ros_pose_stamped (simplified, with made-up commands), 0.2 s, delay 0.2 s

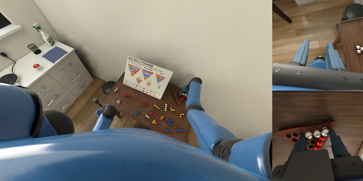R 572 -381 43, -1 0 -100, -17 -99 0, 56. L 268 304 190, 19 57 -80, 77 -59 -25, 40. Base. Head 9 62. Camera 94 10 903, 47 7 -88, 15 -99 0
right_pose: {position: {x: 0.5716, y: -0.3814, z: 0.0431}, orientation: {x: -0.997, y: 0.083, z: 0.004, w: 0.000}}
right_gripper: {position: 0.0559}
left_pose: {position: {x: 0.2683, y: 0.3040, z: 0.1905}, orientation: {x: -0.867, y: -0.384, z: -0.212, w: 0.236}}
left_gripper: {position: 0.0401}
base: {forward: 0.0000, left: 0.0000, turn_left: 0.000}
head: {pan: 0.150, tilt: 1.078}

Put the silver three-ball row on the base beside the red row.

right_pose: {position: {x: 0.5684, y: -0.3812, z: 0.0316}, orientation: {x: -0.997, y: 0.083, z: 0.003, w: -0.004}}
right_gripper: {position: 0.0459}
left_pose: {position: {x: 0.2684, y: 0.3040, z: 0.1905}, orientation: {x: -0.867, y: -0.384, z: -0.212, w: 0.236}}
